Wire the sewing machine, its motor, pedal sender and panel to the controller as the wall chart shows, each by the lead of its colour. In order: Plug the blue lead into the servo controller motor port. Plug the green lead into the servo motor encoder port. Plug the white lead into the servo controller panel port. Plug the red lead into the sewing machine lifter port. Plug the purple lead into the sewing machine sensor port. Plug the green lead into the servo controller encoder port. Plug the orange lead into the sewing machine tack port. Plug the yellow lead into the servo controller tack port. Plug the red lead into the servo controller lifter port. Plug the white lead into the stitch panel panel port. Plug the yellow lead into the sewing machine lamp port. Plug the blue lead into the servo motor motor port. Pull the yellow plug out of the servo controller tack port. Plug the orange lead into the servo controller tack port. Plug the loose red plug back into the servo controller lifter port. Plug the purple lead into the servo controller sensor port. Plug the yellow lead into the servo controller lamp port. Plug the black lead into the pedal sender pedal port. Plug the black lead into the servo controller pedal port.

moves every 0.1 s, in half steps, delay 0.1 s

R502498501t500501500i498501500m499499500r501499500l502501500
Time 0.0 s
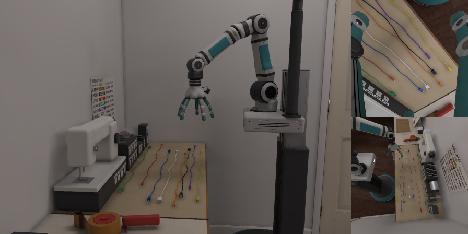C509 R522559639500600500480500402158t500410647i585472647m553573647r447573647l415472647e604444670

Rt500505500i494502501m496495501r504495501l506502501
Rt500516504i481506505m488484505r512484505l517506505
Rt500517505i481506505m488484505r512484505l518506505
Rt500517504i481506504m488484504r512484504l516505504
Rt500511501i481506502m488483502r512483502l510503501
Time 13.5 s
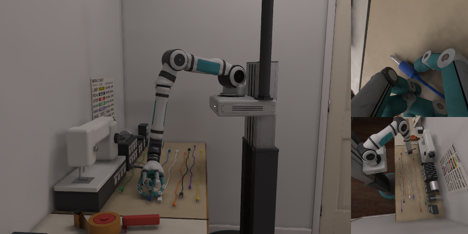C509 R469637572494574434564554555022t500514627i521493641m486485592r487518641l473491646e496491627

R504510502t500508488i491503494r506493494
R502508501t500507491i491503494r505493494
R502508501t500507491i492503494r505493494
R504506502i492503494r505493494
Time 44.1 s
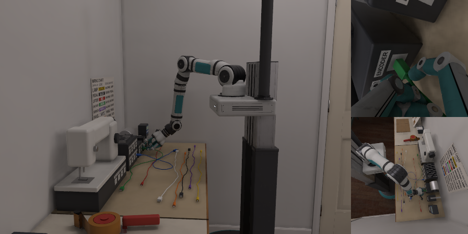C509 R448631750423563494555562444027t500525612i513496636m482484585r491512636l473491646e515494734

Ri502499502r498502502
R505496498i502499501m501500502
R517486492i502499501r499502501
R532476483500498500500i502499501r499502501
R545472463500490500500i502499501r499502501
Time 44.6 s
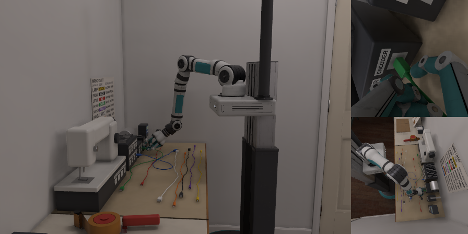C509 R451630749423563494555562444028t500525613i516495637m482484584r489514638l473491646e517491734

R551474440501484498500m501500502
R550478417501480498500i502499501r499502501
R546482402501476498500r499502501
R540488395501474498500i502500501
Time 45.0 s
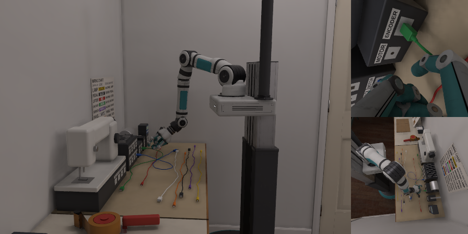C509 R461625735425564485562561451030t500525612i517494638m482485584r488516638l473491646e518484732

R532490394502472496500i502500501r499502501
R529492392500470496500r499502501
R527494391499470497500i502499501r499502501
R528496390501470498500i502499501r498502501
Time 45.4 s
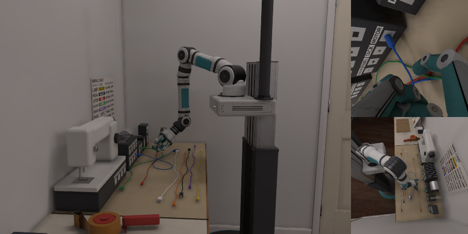C509 R467624715430566473571560464031t500525612i519494639m482485584r487518639l473491646e515481728

R525494391502468496500i502499501
R521492391502468496500i502499501
R519494390501468498500i502499501m500500502r499502501
R518496387503468499500r499502501
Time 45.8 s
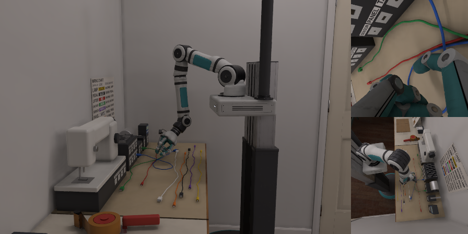C509 R472623692439568459579559481032t500525613i521493640m482484583r486520640l473491646e508478719

R515496388503468497500i502499501r499502501
R514494390503468497500r498502501
R513494392501468498500i502500501
R513494392501468498500i502500501
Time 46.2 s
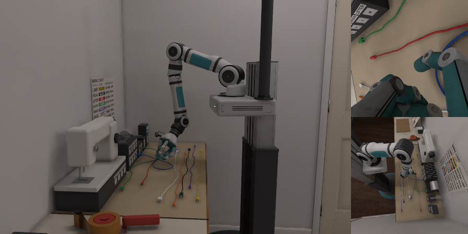C509 R475622667452570448582557502034t500526612i523492641m482485584r485522641l473491646e499477703

R512496391503470499500i502500501r499502501
R510496390503470499500i502499501r499502501
R508496390503470499500i502499501r499502501
R506496389503472499500i502499501r498502501
